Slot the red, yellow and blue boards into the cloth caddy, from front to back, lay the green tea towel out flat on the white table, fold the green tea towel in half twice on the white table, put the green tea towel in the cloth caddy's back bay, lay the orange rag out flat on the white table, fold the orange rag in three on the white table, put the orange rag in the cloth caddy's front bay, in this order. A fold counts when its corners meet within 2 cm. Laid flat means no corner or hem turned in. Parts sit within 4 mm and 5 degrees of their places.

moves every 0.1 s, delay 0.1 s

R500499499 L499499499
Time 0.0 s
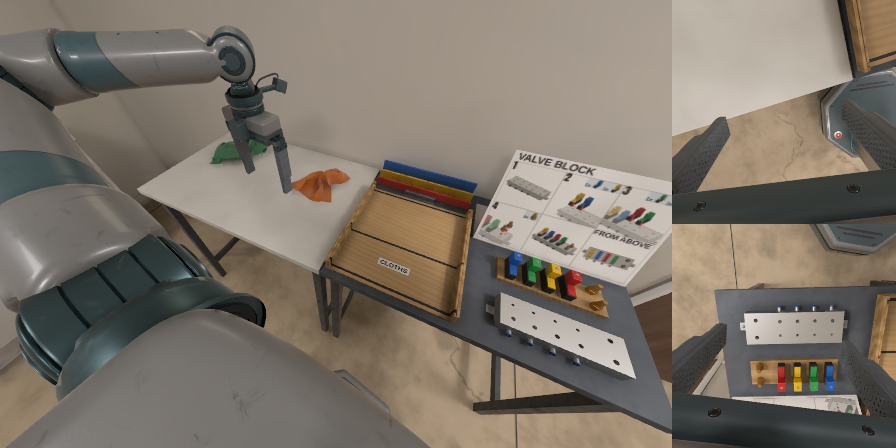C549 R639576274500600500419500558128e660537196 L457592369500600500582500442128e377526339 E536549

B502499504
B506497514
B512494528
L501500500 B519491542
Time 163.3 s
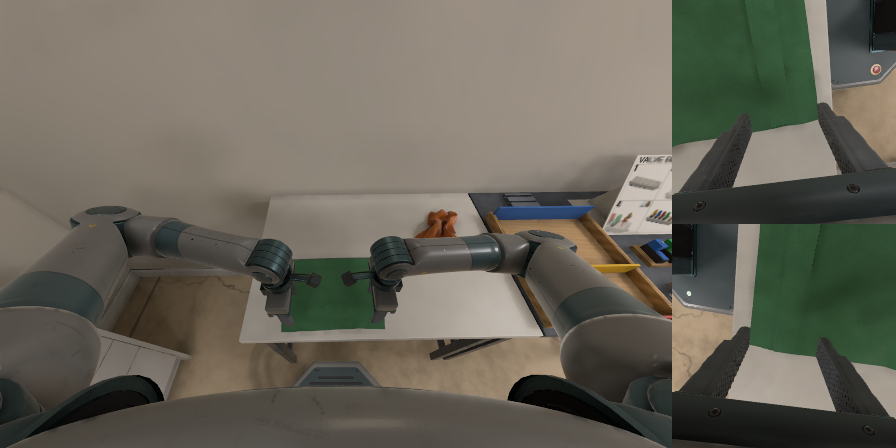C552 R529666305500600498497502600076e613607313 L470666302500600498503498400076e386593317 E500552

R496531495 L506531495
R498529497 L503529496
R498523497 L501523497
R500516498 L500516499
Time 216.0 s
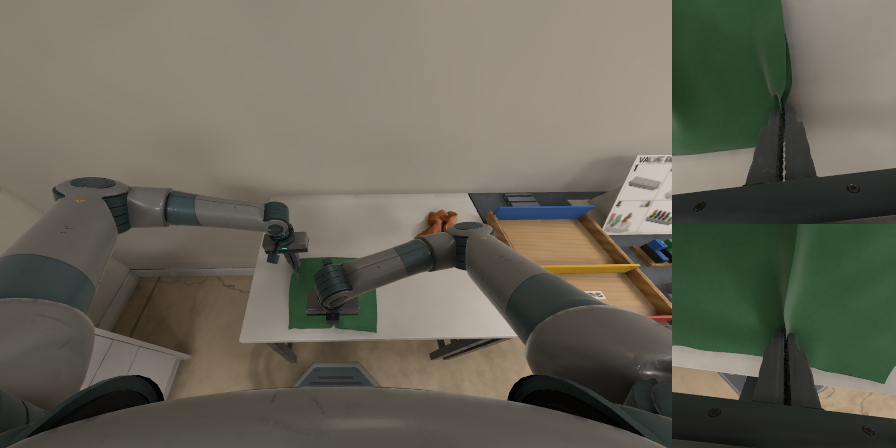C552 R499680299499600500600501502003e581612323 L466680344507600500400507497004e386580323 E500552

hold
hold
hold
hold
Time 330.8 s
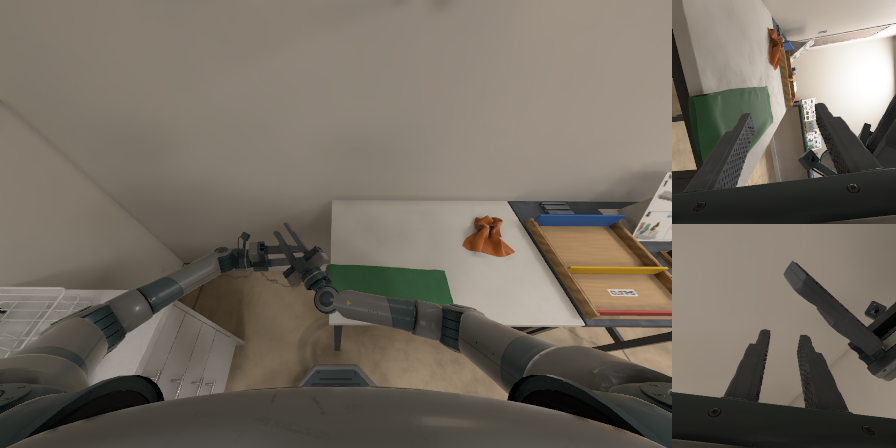C552 R456643358444483581422545456032e578645285 L474672352598510514511401500070e375624275 E500552

R489514459504515496500e462505496
R507533466503518486500e473506491
R520543475503522478500e478508486
R526542483502524473500
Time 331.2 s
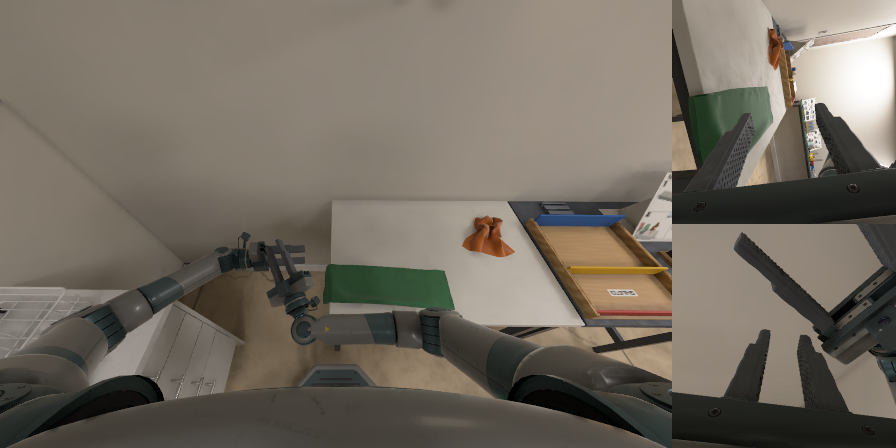C552 R453649346458483589420552472032e566647284 L474672352598511514511401500070e375624275 E500552

R527534486502525472500e477508481
R525527486501524472500
R524524485500523473500e475506482
R523521483498521474500e476505483
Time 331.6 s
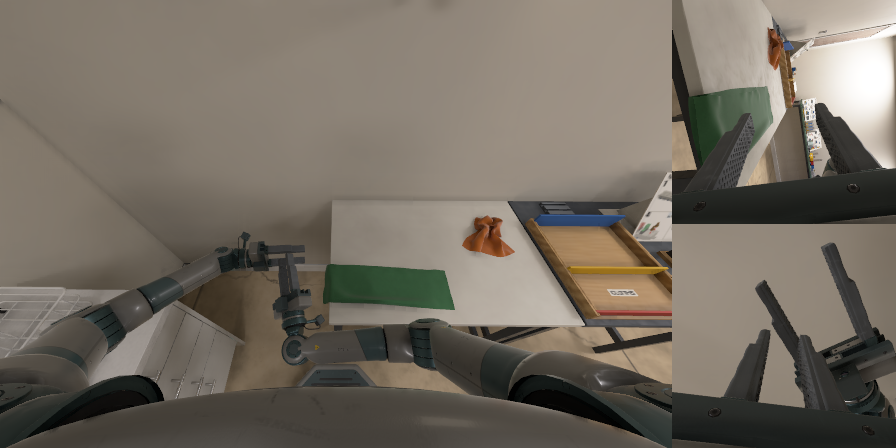C552 R461661342478490597435575493032e560649278 L474672352598511514511401500070e375624275 E500552

R522519482497520475500
R521516481496518476500e478504485
R519515480496517478500
R518512480496515479500e481502488
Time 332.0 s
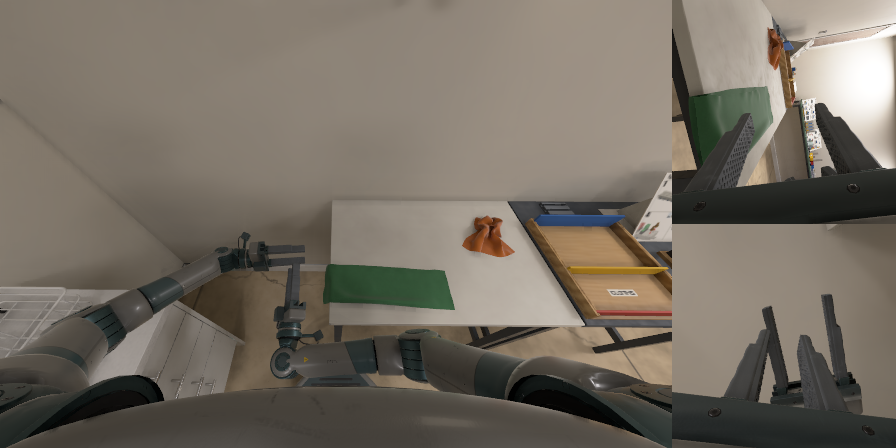C552 R468667336497496600457590502032e553651272 L474672352598511514511401500070e375624275 E500552

R516510481496514481500
R514509482495512483500
R513508483495510486500e487501491
R511506485496509488500
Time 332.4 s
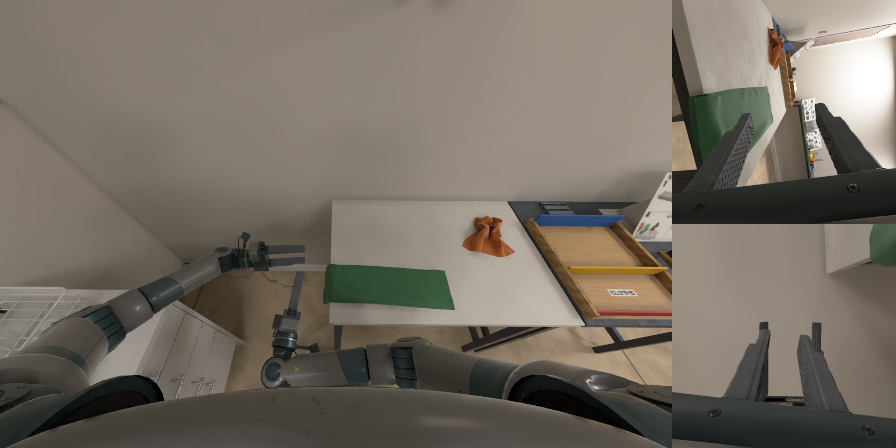C552 R473671331512500599478597503032e548652268 L474672352598510514511401500070e375624275 E500552

R509504487497507490500
R508503490497506492500
R506502493498504494500
R504501495
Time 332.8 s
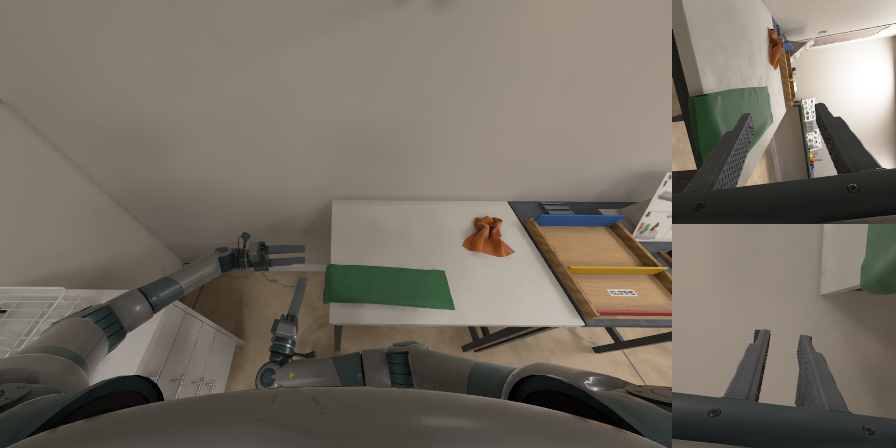C552 R475672327519502598489599501032e545652265 L474672352598511514511401500070e375624275 E500552

hold
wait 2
L501500499
R501503499e499504503 L501504499e502507498
R501510499e499510503 L501510499e502514498
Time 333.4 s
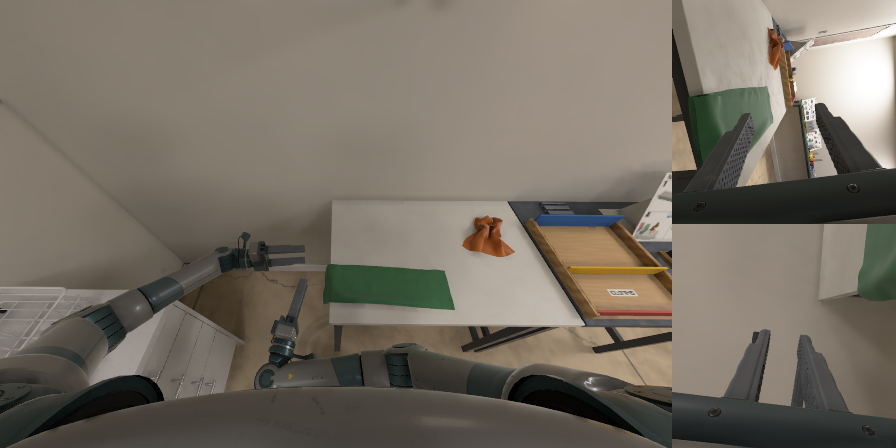C552 R476673326520502598491600500032e545652264 L474672352598511514511401500070e375624275 E500552

R501518499e499518503 L501518499e502521499
R501526499e498524500 L501526499e503526500
R501532499e498527499 L501532499e504530501
R501532499e498528499 L501531499e503531501
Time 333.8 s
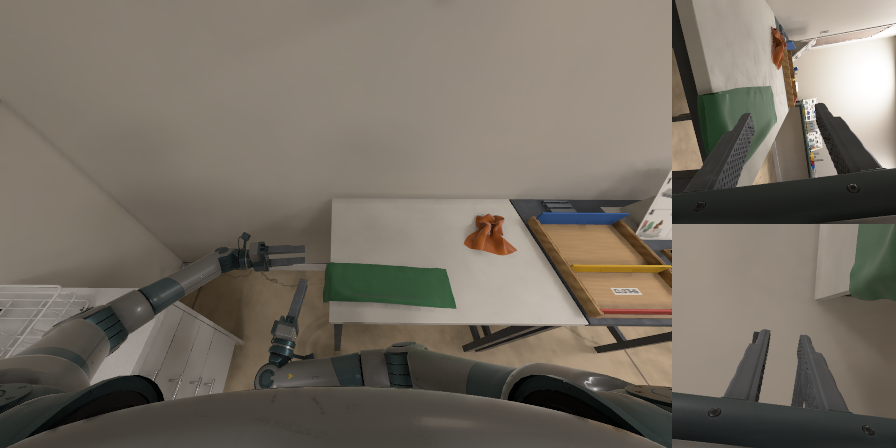C552 R476673326520502598491600500032e544652265 L474673352598511514511401500070e376625275 E500552

R501529499e499528500 L501529499e502530501
R501527499e499528500 L501527499e501529501
R501527499e499528500 L501527499e500528501
R501527499e499528501 L501527499e500528501
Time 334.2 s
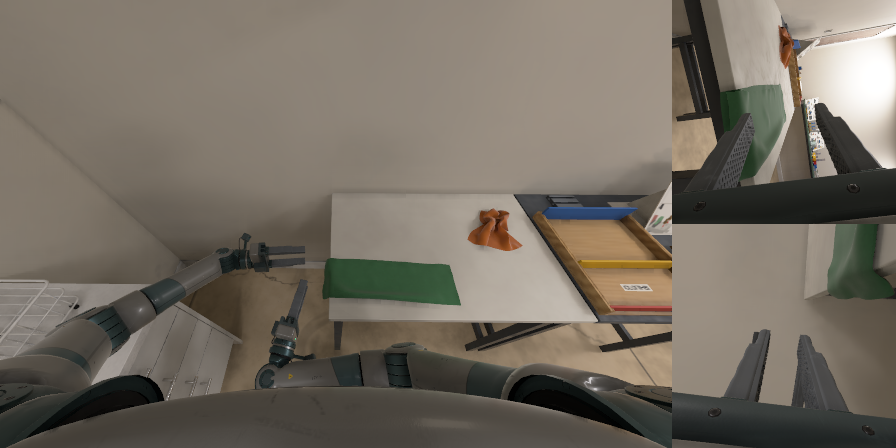C552 R476674326520502598491600500032e544652265 L474674352598510514511401500070e377625275 E500552

R501528499e499528500 L501527499e501529501
R501527500e499528501 L501526499e500528500
R501527500e499528500 L501527499e501529500
R501526499e499528501 L501527499e500528501
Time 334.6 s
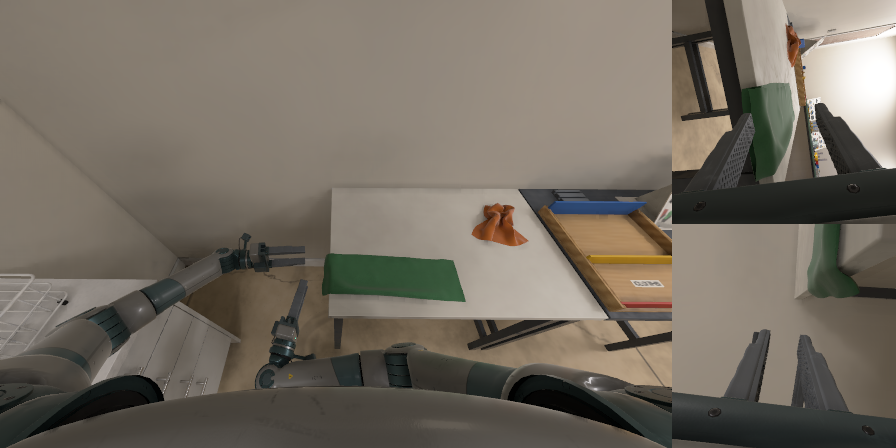C552 R476674326520502598491600500032e544652265 L474674352598510514511401500070e377625275 E500552

R501526499e499528501 L501526499e500528501
R501522499e500528502 L501522499e498526501
R501516499e500523502 L501516499e497520500
hold
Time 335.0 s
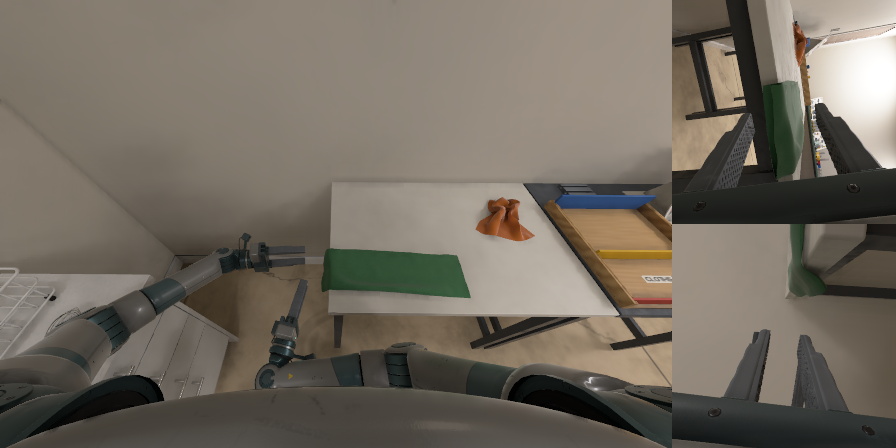C552 R476674326520502598491600500032e544652265 L474674352598510514511401500070e376625275 E500552

hold
hold
hold
R501500500500500499540 L502499500
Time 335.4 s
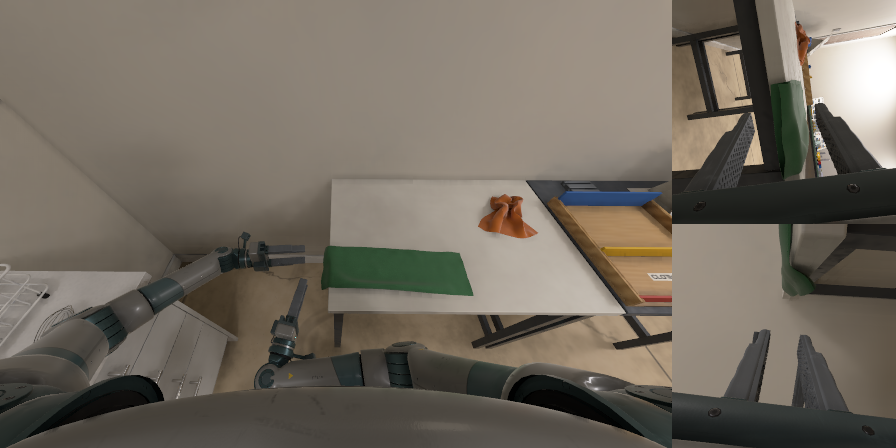C552 R476672326520502598491600500032e545652265 L474672352598510514511401500070e376624275 E500552

R502499501e502502495 L503499500e505505499
R504499503500499499500 L506499501500500499500
R506500504500498499500e510504492 L510499500500501498500e512511499
R509501505500497499500 L514499500
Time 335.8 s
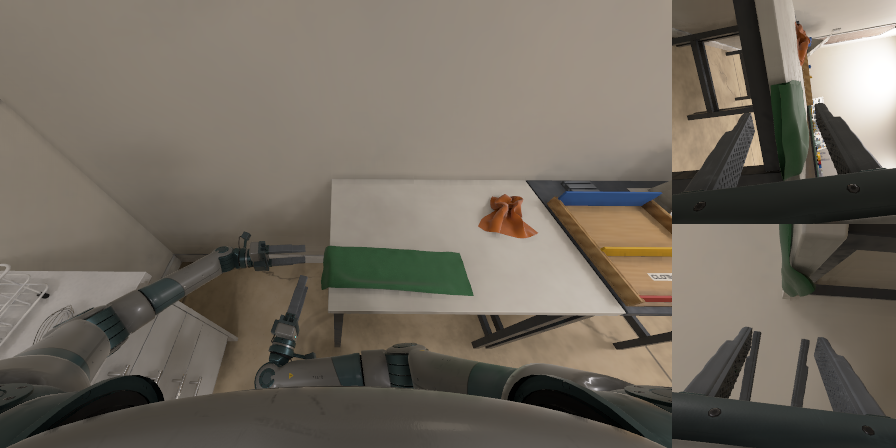C552 R476672327520502598492600500072e545653264 L475672352598510514511401499070e376625275 E500552

R511502506500497498500e517504493 L517499501499502497500e518514502
R512501508500496498500 L519500502499502497500e521516501
R512500509500496497500e521503496 L521500502499502496500e525519500
R514500509501496497500 L522500501e526518500
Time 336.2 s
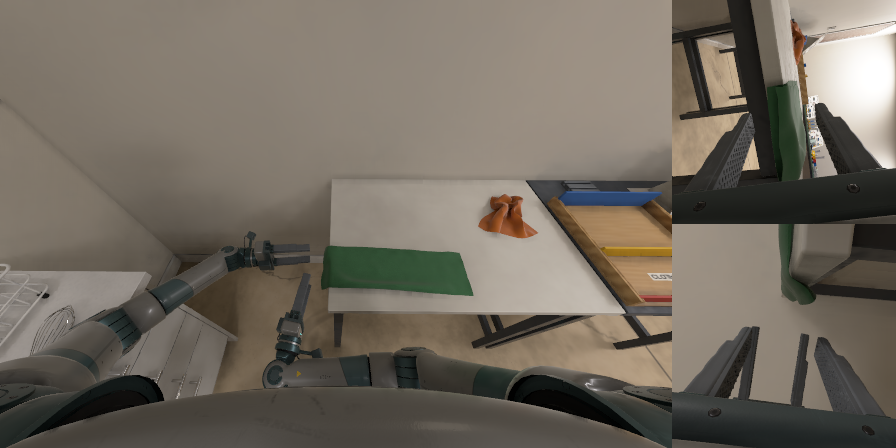C552 R479673329517502599494600499072e550654263 L479672353599507512507400500070e381629275 E500552

R515500508501496497500 L522501501500501497500
R516500507 L522501501
R518499506 L521500501
R518500505500499500500 L521499502
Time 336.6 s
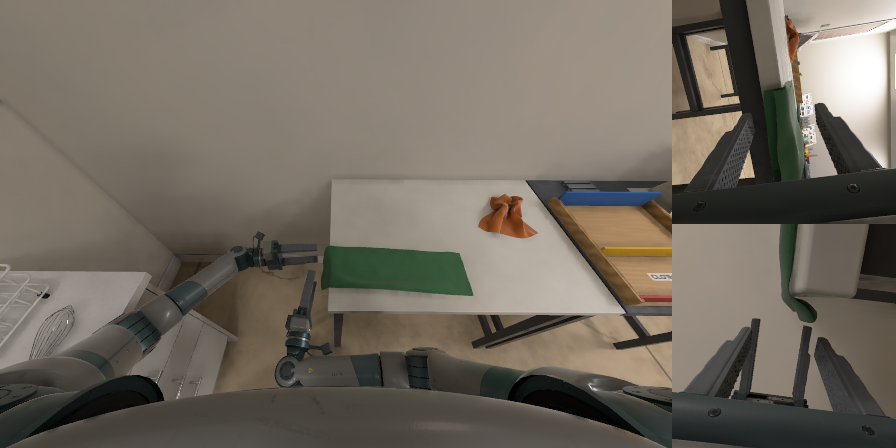C552 R483673332513501599497600500072e557654263 L486673354599504511504400500070e389634275 E500552

R517500503 L520499501
R515500502 L518499501
R513499502 L515499500
R510499502 L512499499
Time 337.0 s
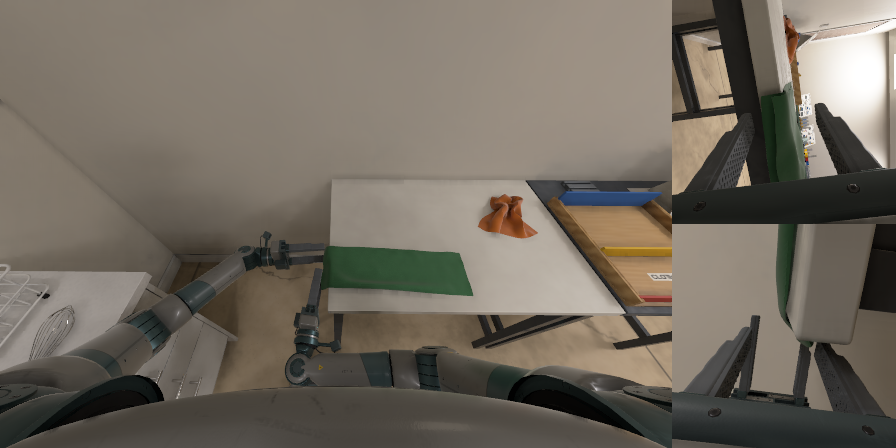C552 R488673333512501599497600499072e562654264 L492673354599504511504400500070e392636276 E500552

R507499501
L505500499
hold
hold
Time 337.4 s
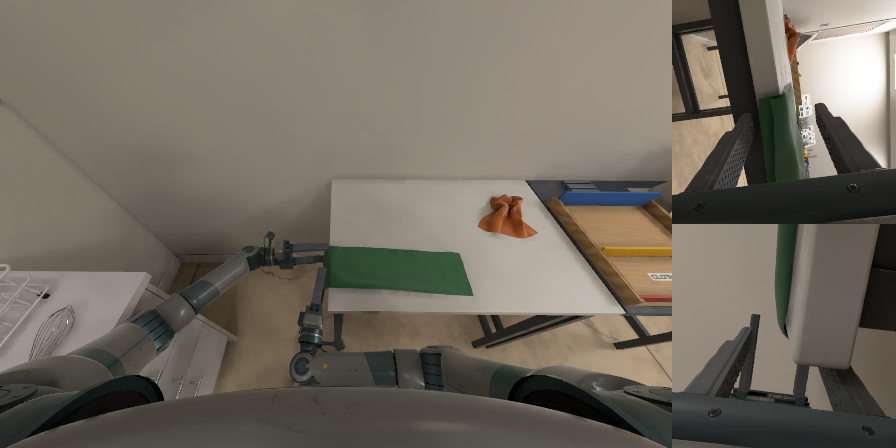C552 R490673334512501599497600499072e565654264 L494673354599504511504400500070e394637277 E500552

R501499500
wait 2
R501499499
hold
R502498497500499500500 L501498498
R503497495501497500500 L500498498
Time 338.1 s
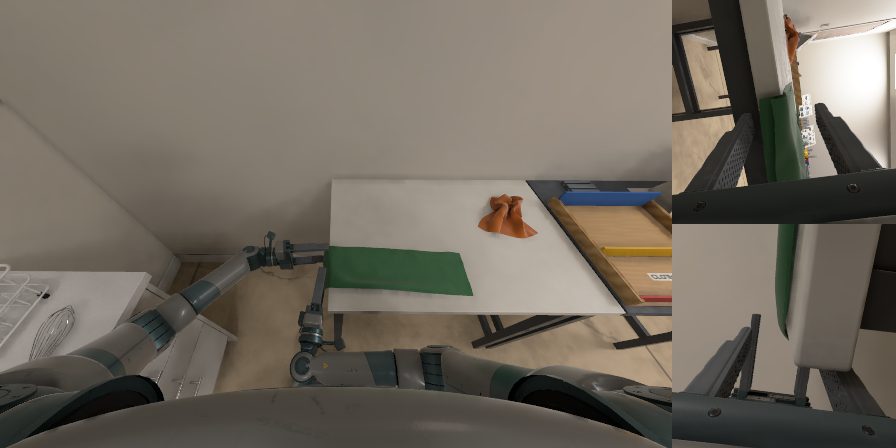C552 R490673334512501599497600500072e565654264 L495673354599504511504400500070e394637277 E500552

R504497493501496501500 L500497498
R504497493501496501500
R503498494
R502498496500498500500
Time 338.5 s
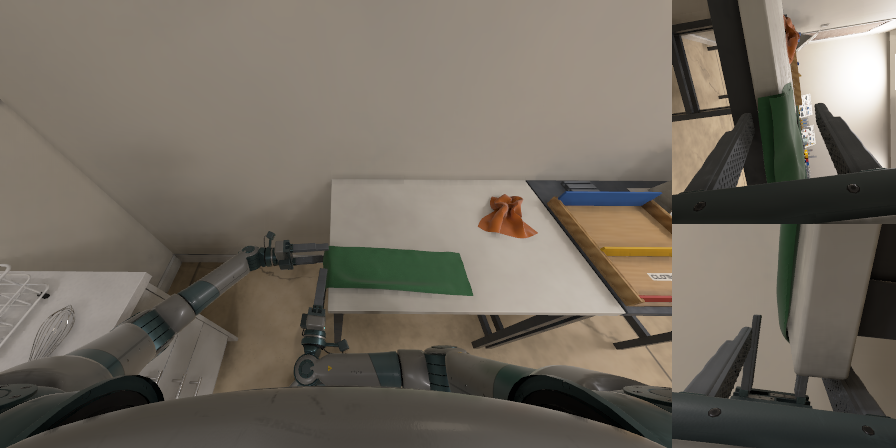C552 R491673333509500600496600500072e568654264 L495673354599504511504400500070e393637276 E500552

hold
hold
hold
R499499499501500500467 L499498499500500500469
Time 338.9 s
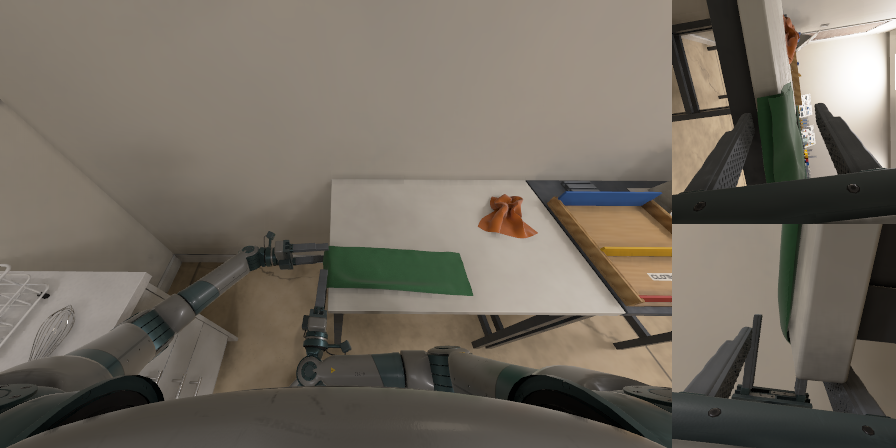C552 R492672332507500600497600500072e570654264 L495672354599504511504400500070e393637276 E500552

R498499499 L498498499
R497499499 L497499499
R497499500 L497499500
L497499500
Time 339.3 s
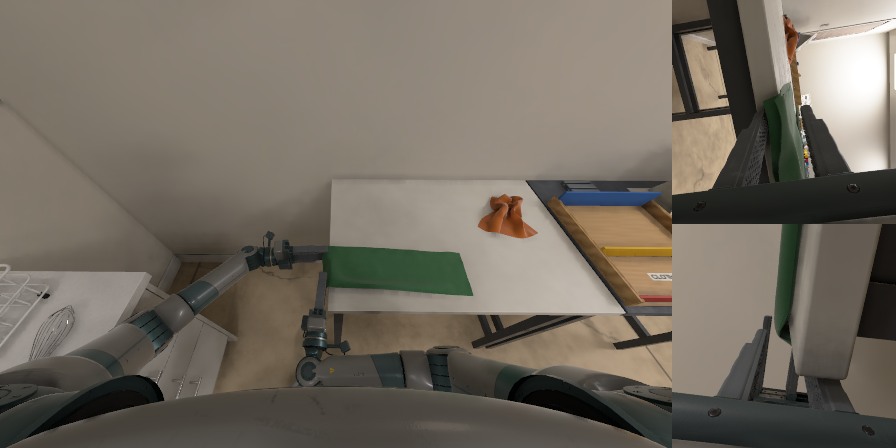C552 R491672332507500600497600501039e569654264 L494672354599504511504400501039e393637276 E500552

R499499500
L500499499
R500499499
hold
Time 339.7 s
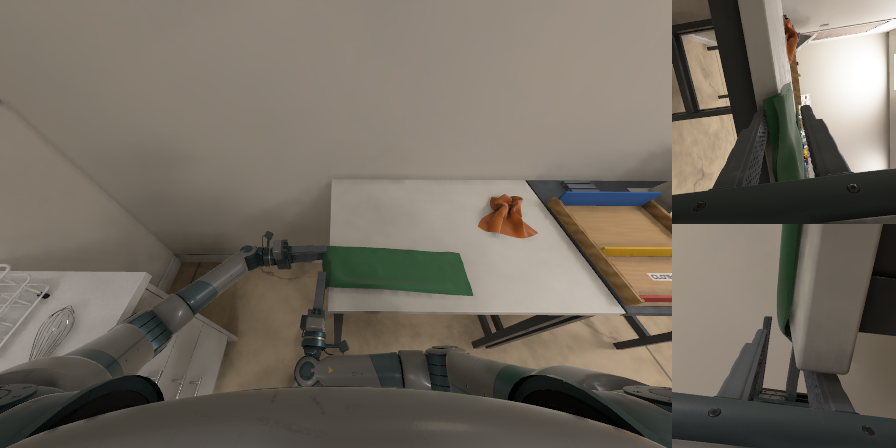C552 R490672332507500600497600501039e568654264 L493672354599504511504400500039e392636276 E500552

hold
R500499499500500500477 L500499499501500500477
hold
R499500498 L499500500
R498500498 L499500500
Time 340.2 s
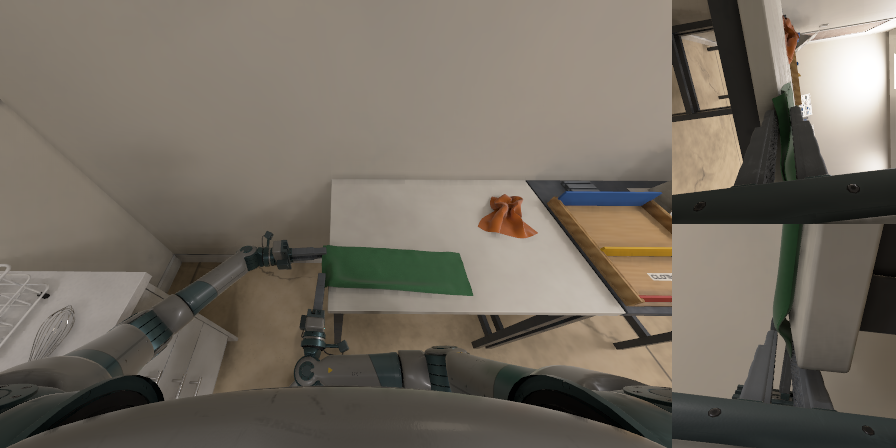C552 R490672332507500600497600501016e568654264 L493672354599503511503400500016e392636276 E500552

hold
hold
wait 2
R502498499 L502498500
R504498500 L504498500
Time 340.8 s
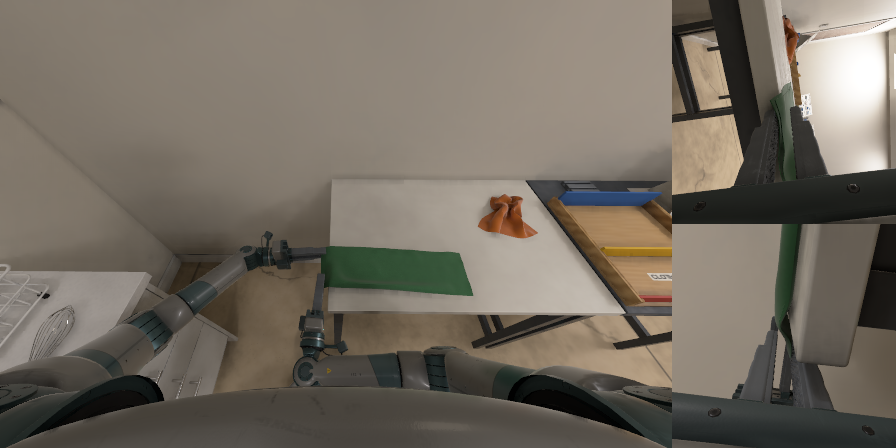C552 R489672332507500600497600501016e567654264 L492673354599503511503400500016e393636276 E500552

R506498500 L506498500
R506497500 L507498499
R506497500 L506498499
R506498500 L506498499
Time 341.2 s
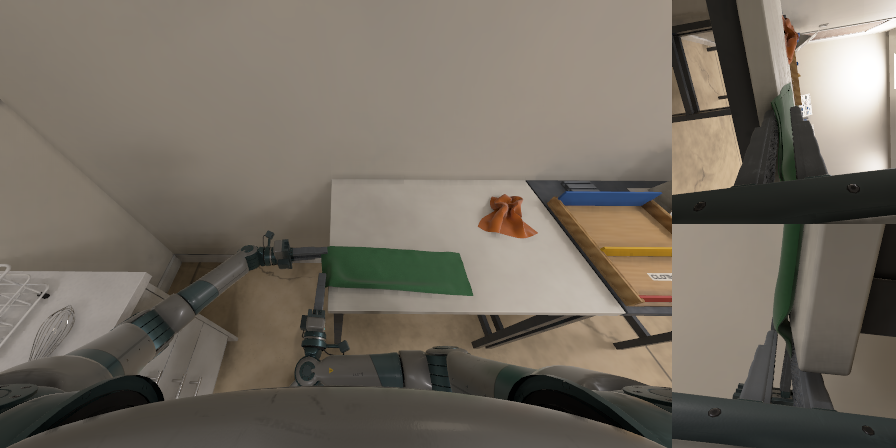C552 R491672332507500600497600500016e568654264 L494672354599503511503400500016e393637276 E500552

L504498499
hold
hold
hold
R501499499500500500484 L501499499500500500484
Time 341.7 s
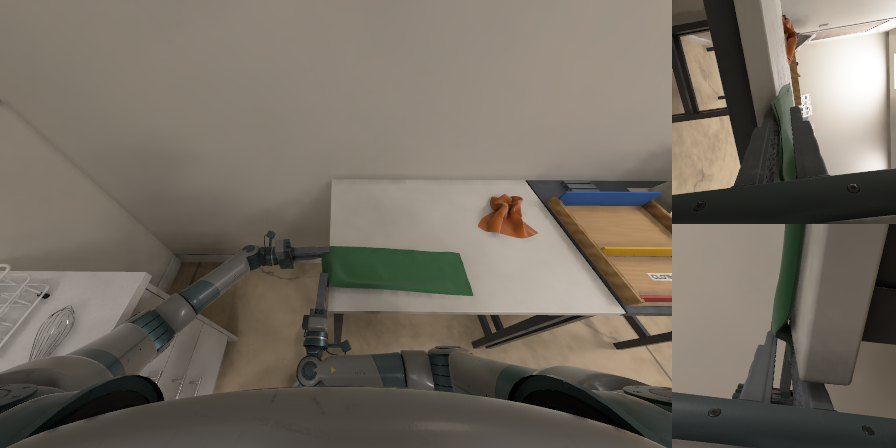C552 R492672332507500600497600501016e570654264 L495672354599503511503400500016e394637276 E500552

hold
hold
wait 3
R501497499500500502500 L501497498500500501500
R501494499500500503500 L501494498500500502500
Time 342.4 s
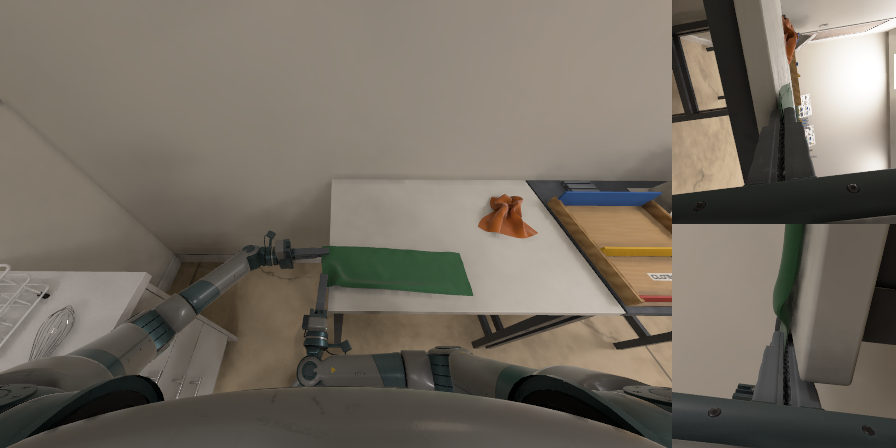C552 R492672332507500600497600500003e570654264 L495672354599503511503400500003e394637276 E500552

R501490500500499505500e504499505 L502489499500500505500
R502486500500499507500 L503485499500500508500
R504481501500499511500 L505480499500501511500e474477514
R505477500500500514500 L507477498500501514500
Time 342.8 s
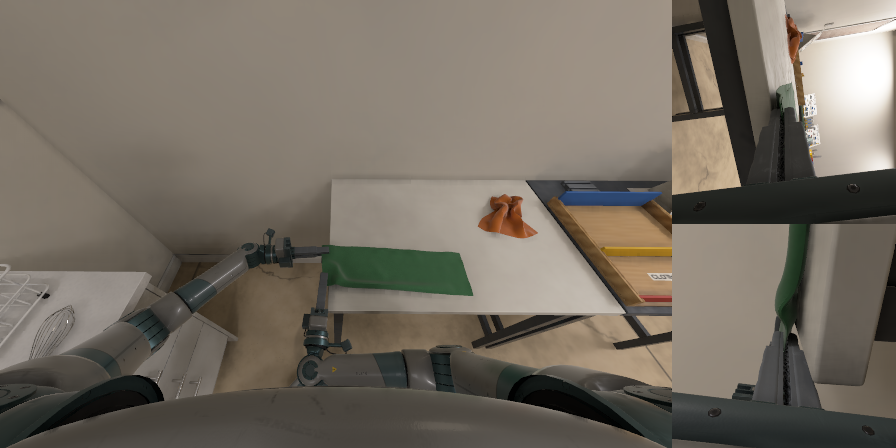C552 R492669332507500600492600500003e571654265 L495669354599508511508400500003e390635277 E500552

R506474499500500517500 L507475498500501517500
R507473498500500519500 L508475498500500519500
R510473497500500520500 L509475498500500519500
R513473497501500520500e513498501 L510476499500500520500
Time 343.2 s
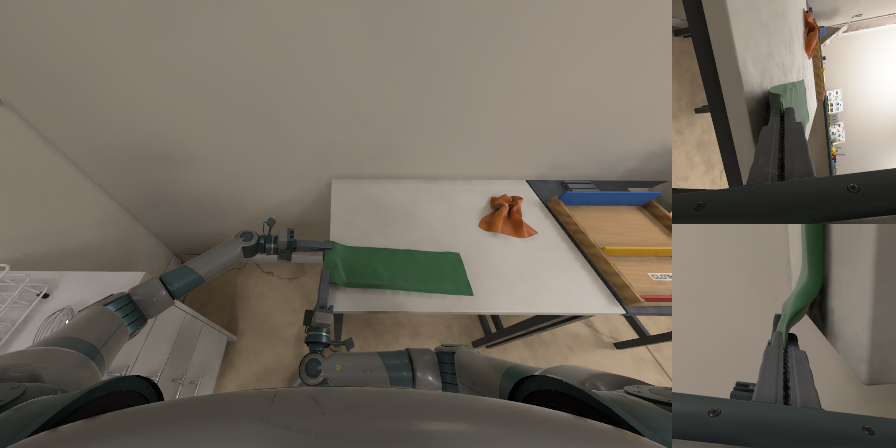C552 R493662333506502600476597499003e574653264 L498662354596524510525403500003e380624284 E500552

R514475497501500520500 L511478499500500520500
R515477498501501521500 L511479499500500521500
R516477499500501521500 L512480498500500521500e500438552
R517477499500500521500 L513479498500501521500
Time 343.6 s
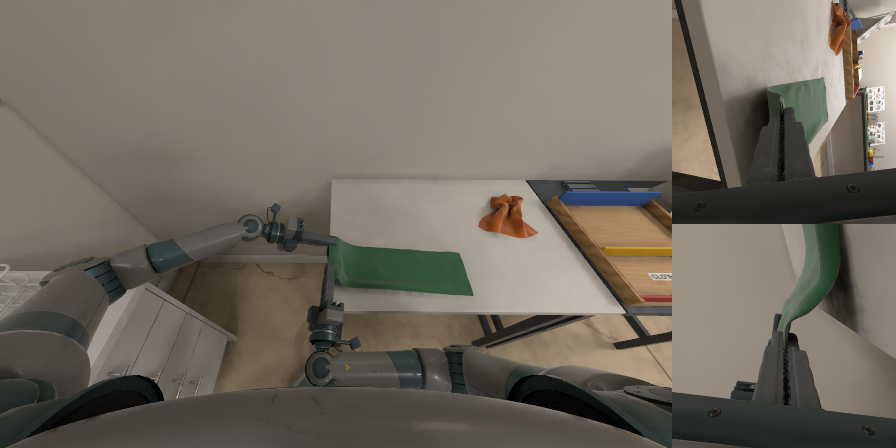C552 R497654332505504600455589499003e578653264 L501655354589545510545411500003e375606298 E500552

R518478498500500521500 L515479497500501521500
R518479497501500521500e517496498 L516480497500500522500
R519479497501500521500 L516481497501499522500
R521479498501500521500 L517480498501499521500
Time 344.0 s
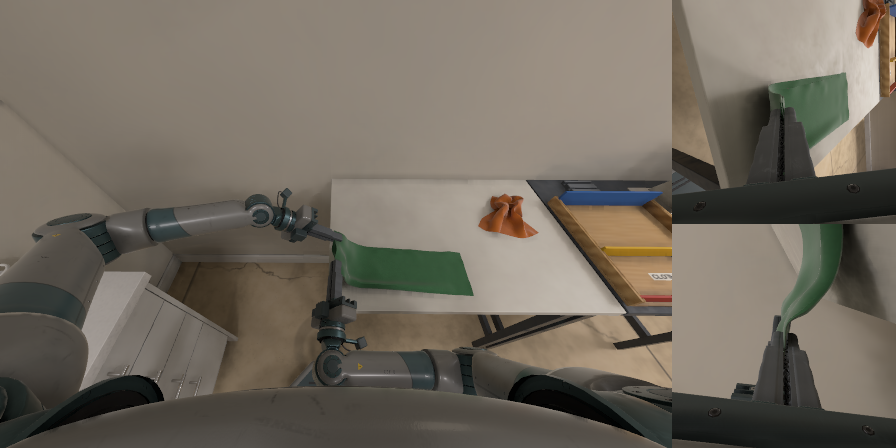C552 R502647332504506600435576499003e583652263 L505649353577564509564423500003e378590312 E500552

R522480498501500521500 L518481499501499521500
R522482498500501520500 L519481499500500520500
R520485499500501518500e518495498 L518484498500500518500
R518488499500501515500 L515486499500500515500
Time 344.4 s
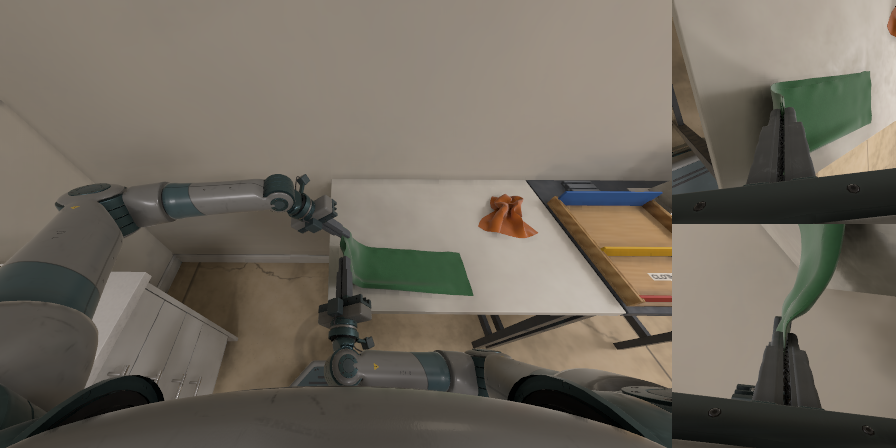C552 R509641331503506600420560499003e590651261 L511644353560579510580439500003e389582324 E500552

R513491499501500511500 L511490499501500512500
R509494498501500507500 L507493499501500508500
R505496498501500504500 L504496498
hold
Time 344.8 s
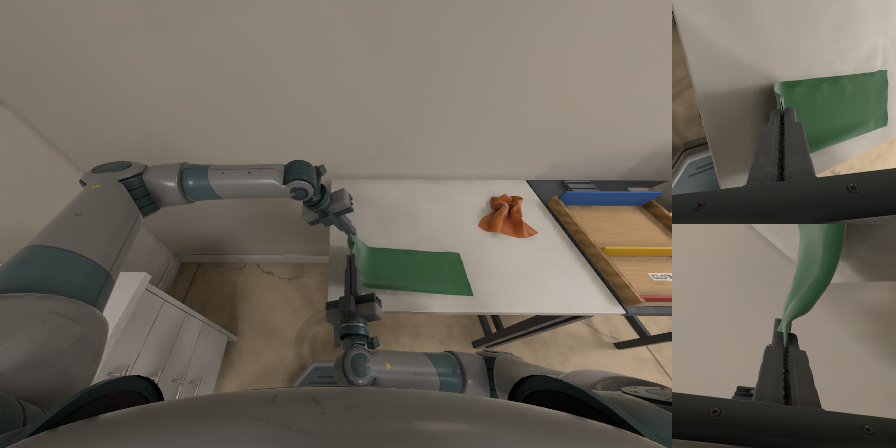C552 R513638331503507600412548499003e594650260 L515640353548587510587451500003e399576331 E500552

R500499499500500501500 L501498499500500501500
R500499499
hold
hold
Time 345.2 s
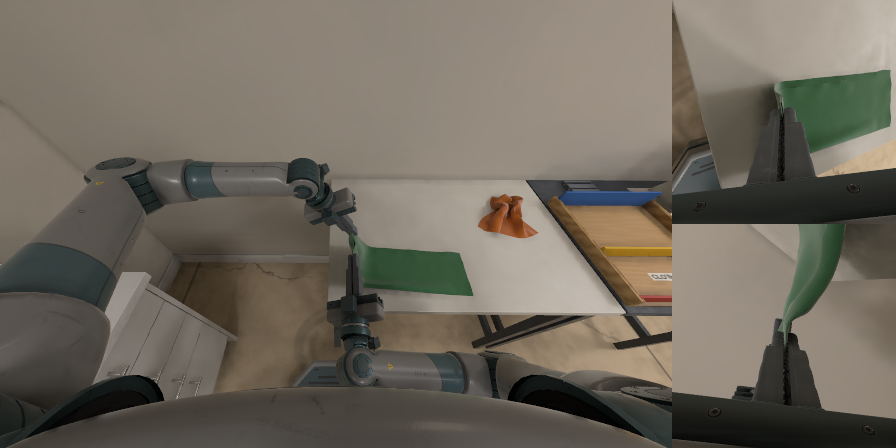C552 R514638331503506600412547499003e595650260 L515640353547588510588453500003e400575332 E500552

hold
hold
L499500499
R499499499
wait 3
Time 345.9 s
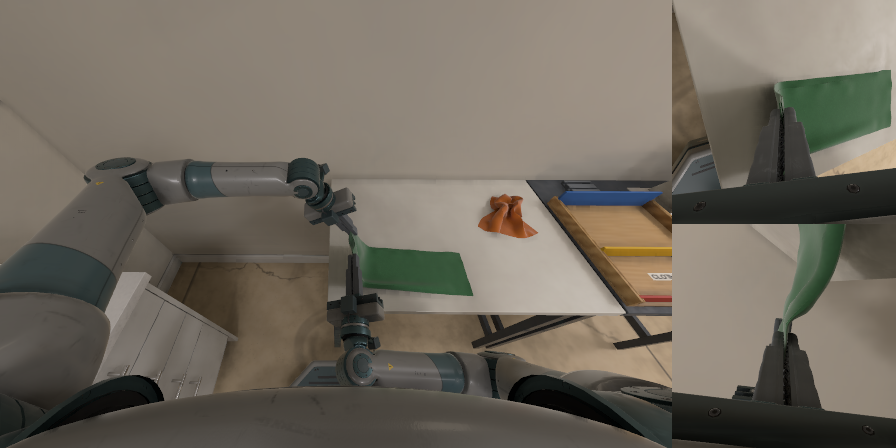C552 R514638331503506600411547499003e595650260 L515640353547588510588453500003e400575332 E500552

hold
B500497500
B499489500
B499477500
